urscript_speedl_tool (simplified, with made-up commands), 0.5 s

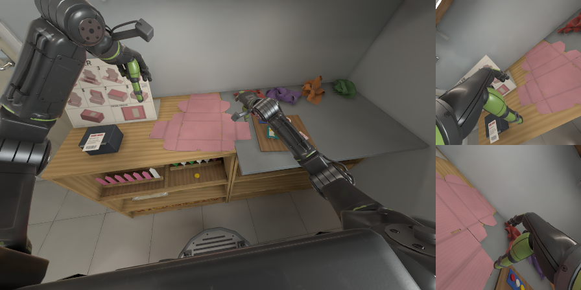R 116 445 568, 1 89 45, -32 -43 85, 96, tips 15 -10 124, 23 102 125, 6 105 125, -10 40 66, -21 39 60. L -235 249 427, -1 100 4, 10 4 -99, 96, tips 15 9 124, 23 -101 125, 6 -103 125, -10 -40 66, -21 -39 60. Base. Head -8 52. Camera 542, 0 79 62, 100 0 0

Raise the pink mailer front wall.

right: speedl(in_tool([-0.002, 0.007, 0.028, 0.00, 0.00, 0.00]), a=5)
right: rq_move(62)
right: set_thumb([0.000, 0.015, -0.001])
right: set_index([0.001, -0.013, -0.002])
right: set_middle([0.000, -0.021, -0.001])
right: set_ring([0.001, 0.000, 0.003])
right: set_little([0.000, 0.000, 0.000])
left: speedl(in_tool([-0.028, -0.125, 0.164, 0.35, -0.03, 0.37]), a=5)
left: rq_move(81)
left: set_thumb([0.000, -0.025, 0.002])
left: set_index([0.000, 0.016, 0.001])
left: set_middle([0.000, 0.020, 0.000])
left: set_ring([0.001, 0.001, -0.003])
left: set_little([-0.001, -0.001, -0.003])
set_base([0.000, 0.000, 0.000])
set_head([0.00, 0.00])
